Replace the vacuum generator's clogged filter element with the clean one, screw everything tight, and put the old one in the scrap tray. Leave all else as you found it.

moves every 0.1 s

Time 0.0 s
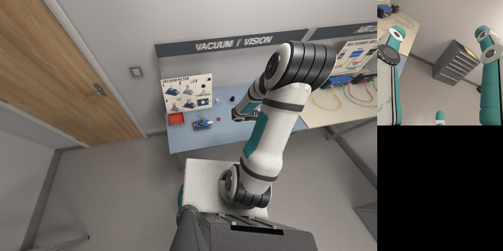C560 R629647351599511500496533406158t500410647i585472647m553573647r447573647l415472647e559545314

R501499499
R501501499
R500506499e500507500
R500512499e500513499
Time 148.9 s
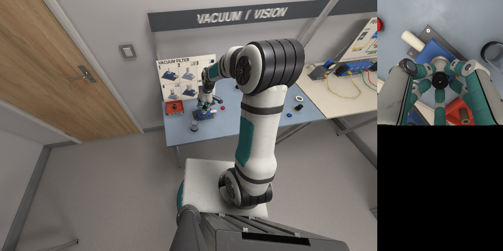C560 R529672387500600500400500504032t500476647i523493647m514519646r485520647l478493646e542544310

R500499499500500500500
Rt500502500i498500500r501499500l501500501
R501499499t500505500i495501500m498497501r503496500l504501501
R501499499501501500500t500505500
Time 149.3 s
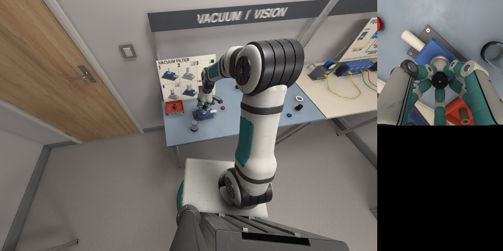C560 R529672387501600500400501504028t500479647i521493647m513518647r487518647l479493647e542544310

R501499499501502500500t500505500i495502500m497496500r503496500l506502500
R501499499500502500500t500501500i495502500m496495500r504496500l506502500
R501499499500503500500i500500499m496495499r501499499l502501499
R501500499500506501500t500504498i495502497m497496498r503496497l506502497
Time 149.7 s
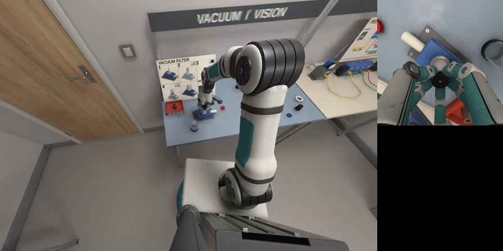C560 R529671387501600500400501509024t500480647i519493647m511515648r488516647l481494648e542543310

R501500499500516501500t500510495i488504493m494491493r506490493l512504492
R501499499500528500500t500514493i482506490m490487490r510485491l519506489
R501499499500538500500t500514493i481507490m489485489r511484490l520506489
R501499498500544500500i482506489l519505489
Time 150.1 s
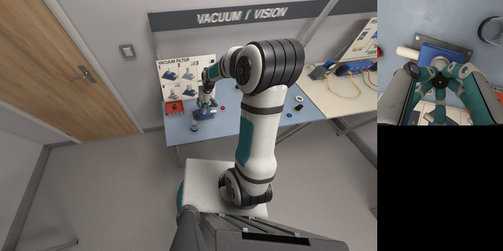C560 R529672387500600500414500551021t500482646i518494647m511515646r490515646l483495647e542544310

R501499498500546500500r510485490
R500499499500547500500m488486490r509484490
R500499499500547500500i482505490
R501499499500547500500
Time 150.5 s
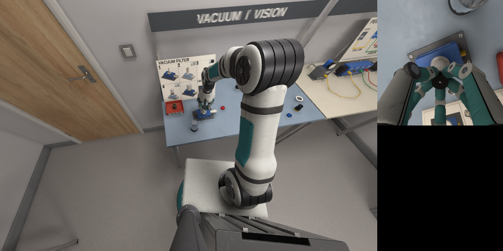C560 R529672387500600500468500595021t500482647i518495646m511515646r489515646l483494647e542544310

R501499499500547500500
R501499499500547500500
R501499499500547500500
R501499499501547500500
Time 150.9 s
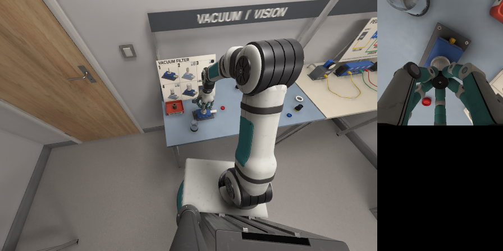C560 R529672387500600499537501593021t500482647i518494646m511515646r489515646l483494647e542544310

R501499499501547500500
R501499499500544500500
R501499499500528501500
hold
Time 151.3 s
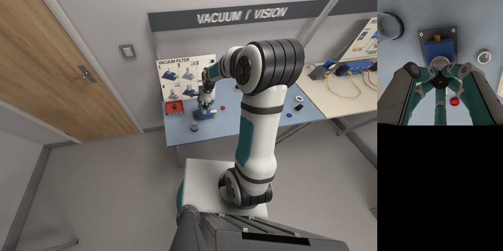C560 R529672387500600500577501564021t500482647i517493646m512514646r490516646l483496647e542544310

hold
R500499499r508483490l519502490
R500499499500501500500t500516491i479508487m484484487r510480487l523503487
R500499499500506500500t500524485i469512477m478476477r516472477l532506477
R500499499500512500500t500526483i467513474m477474474r518470474l535506474
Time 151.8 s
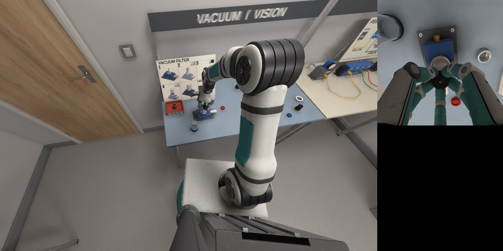C560 R529672387500600500579501561020t500482646i517493646m512514646r490515646l483496646e542544310

R500499499500514500500m476474473
R501499499500514500500
R501499499501515500500l534505474
R501498499501515500500
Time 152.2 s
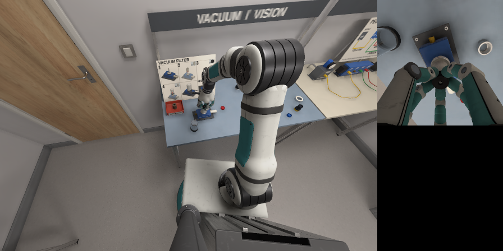C560 R529672387500600500590500543020t500482646i517493646m512514646r490515646l484496646e542544310

R501498500500515500500
R501499500500514500500
R501498499500511500500i468515475m474476474r516470475l535502475
R501498499500507500500m473477474r515469475l536500475
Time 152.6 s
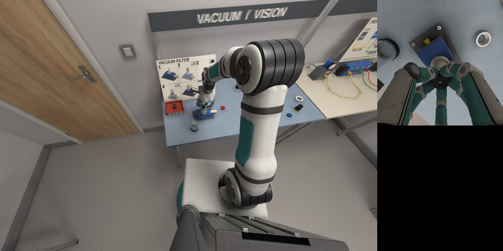C560 R529672387500600500597500526020t500482646i516491646m514512646r492516646l483498646e542544310

R501498499500505500500i469517474m472478474l536499474
R501498499501505500500
R501499499500499500500t501525483i470518475m471479474r514468475l536498474
hold
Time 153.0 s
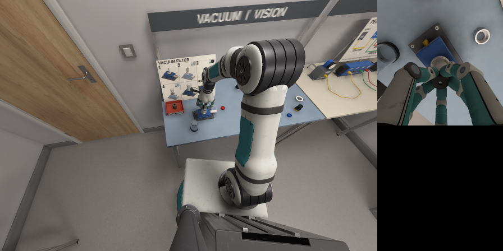C560 R529672387500600500597500523020t500482646i516492646m513512646r492516646l483497646e542544310

Rt501525483i470519475r513468475l537497474
hold
hold
Rt501525483m471479474l537496474
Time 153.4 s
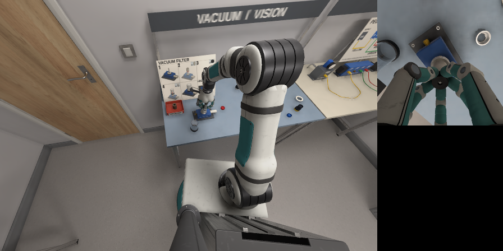C560 R529672387500600499597500524019t500482646i516492646m513513646r491515646l483496646e542544310

R501499499500503500500
R501499498500506500500t501525482i470519474m470479473r514468474l536497474
R501499498501509500500t501525483l533505475
R502499496501510500500t501523485i474518478m473478474l523527477
